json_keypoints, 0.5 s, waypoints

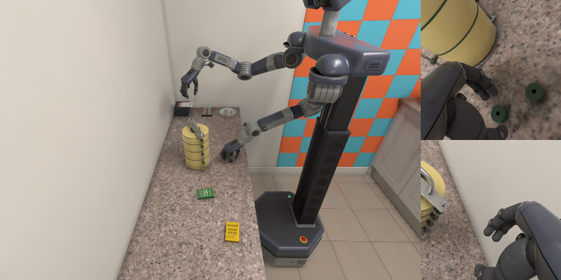R 639 -169 344, 0 0 -100, 77 64 0, 42, tips 15 19 125, 24 75 125, 6 75 125, -10 40 66, -21 39 60. L 413 20 31, 0 0 -100, -100 0 0, 44, tips 15 -17 124, 24 -75 125, 6 -77 125, -10 -41 64, -22 -40 58. Base. Camera 474 1012 872, 4 -81 -58, -100 -3 -3
{"right": {"points": [639.0, -168.7, 464.0, 615.8, -188.8, 344.0, 662.9, -149.2, 344.1], "thumb": [14.6, 18.7, 124.5], "index": [23.9, 75.1, 125.3], "middle": [6.3, 75.3, 125.3], "ring": [-9.9, 40.5, 65.6], "little": [-21.5, 38.9, 59.8]}, "left": {"points": [413.5, 20.7, 151.2, 381.5, 20.3, 31.2, 445.2, 20.3, 31.1], "thumb": [15.1, -17.4, 124.3], "index": [24.1, -75.0, 125.0], "middle": [6.5, -77.5, 125.1], "ring": [-10.4, -41.2, 64.2], "little": [-21.9, -39.8, 57.9]}, "base": [0.0, 0.0, 0.000]}

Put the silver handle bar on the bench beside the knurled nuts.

{"right": {"points": [638.9, -168.5, 464.5, 616.0, -188.8, 344.5, 662.5, -148.4, 344.5], "thumb": [14.8, 18.6, 124.5], "index": [23.8, 75.1, 125.2], "middle": [6.3, 75.4, 125.2], "ring": [-9.9, 40.4, 65.7], "little": [-21.3, 39.0, 59.5]}, "left": {"points": [422.3, 66.5, 227.2, 389.4, 65.7, 107.2, 455.2, 66.3, 107.2], "thumb": [15.1, -16.4, 124.3], "index": [24.1, -77.0, 125.0], "middle": [6.5, -77.7, 125.1], "ring": [-10.4, -40.8, 64.2], "little": [-21.3, -38.8, 59.7]}, "base": [0.3, 0.2, 0.000]}
